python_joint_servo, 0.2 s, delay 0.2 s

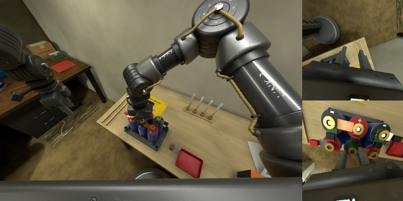R joints 114 -12 -117 106 -53 14 33, 400 46 190, 0 0 -100, -12 -99 0, 35. L joints 133 55 -125 129 -77 20 -88, 404 371 298, 0 0 -100, 92 38 0, 37. Torso joints 803. Base. Camera 128 0 675, 65 -1 -76, -1 -100 0
right.servo_j([1.984, -0.204, -2.049, 1.854, -0.927, 0.242, 0.582])
right.gripper.move(0.035)
left.servo_j([2.322, 0.956, -2.174, 2.254, -1.348, 0.342, -1.542])
left.gripper.move(0.037)
torso.move(0.803)
base.move(0.000, 0.000, 0.000)

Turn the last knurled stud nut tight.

right.servo_j([2.034, -0.224, -2.106, 1.866, -0.842, 0.261, -0.384])
left.servo_j([2.324, 0.955, -2.173, 2.253, -1.349, 0.344, -1.542])
torso.move(0.802)
